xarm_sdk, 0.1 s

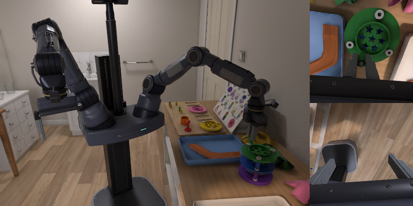R 406 -342 1101, 0 0 -100, 0 -100 0, 110. L 603 390 953, 1 0 -100, 91 -41 0, 14. Base. Camera 1083 -369 1410, -82 46 -34, 50 87 -3
right.set_servo_cartesian([406.1, -342.2, 1100.9, 179.9, -0.2, 0.0])
right.set_gripper_position(850)
left.set_servo_cartesian([602.8, 389.7, 953.5, 179.8, -0.2, 66.1])
left.set_gripper_position(111)
base.move(0.0, 0.0, 0.0)

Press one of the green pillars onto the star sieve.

right.set_servo_cartesian([411.8, -344.4, 1098.0, 180.0, 0.2, 0.0])
left.set_servo_cartesian([607.6, 387.4, 950.9, 180.2, -0.1, 66.0])
left.set_gripper_position(0)
base.move(35.3, -16.9, 0.0)
